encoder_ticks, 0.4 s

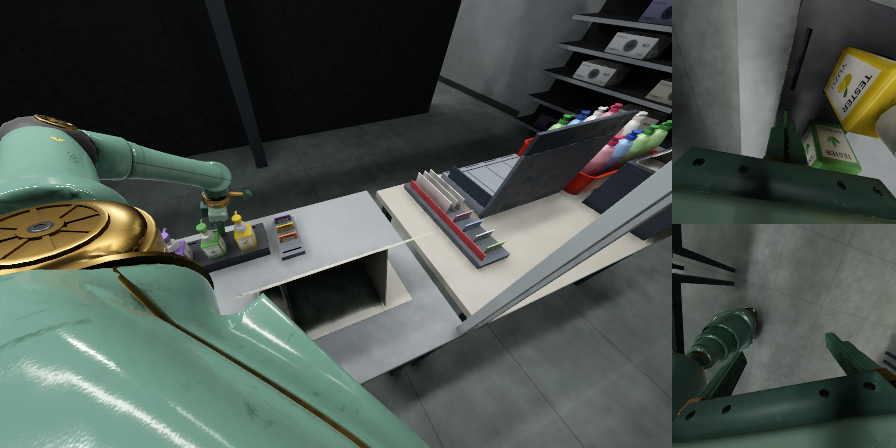R joints 109 13 67 106 23 131 8, 200 -584 439, 0 0 -100, 0 -100 0, 110. L joints 80 90 -118 83 105 -70 -13, 231 640 69, -23 13 -97, -50 -86 0, 3. Torso joints 403. Base. Head 39 49. Camera 105 49 637, 51 42 -75, 63 -77 0
3285,2196,2815,3253,2311,3535,2144,110,2954,3068,702,2998,3237,1248,1902,3,403,0,0,2048,2495,2603

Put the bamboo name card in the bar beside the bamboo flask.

3285,2196,2815,3252,2311,3535,2144,110,2954,3069,702,3001,3235,1248,1905,22,403,0,0,2048,2494,2602
